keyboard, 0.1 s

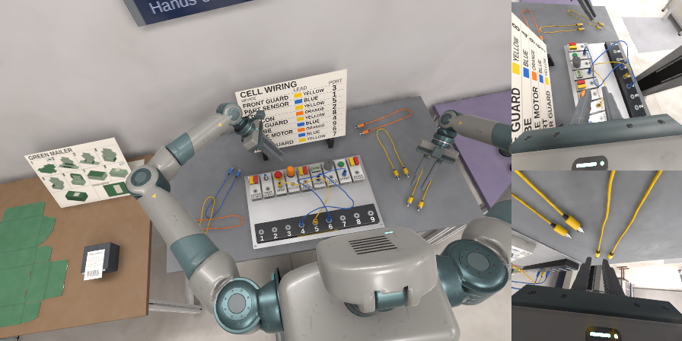R 469 1105 468, -41 64 -65, 85 0 -53, 26. L -53 939 545, 57 79 -22, -1 -26 -96, 27. Base. Camera 1163, -13 88 46, 99 15 0

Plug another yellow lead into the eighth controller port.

R> f1 L> a19 r4 s1 k2 q5 j3
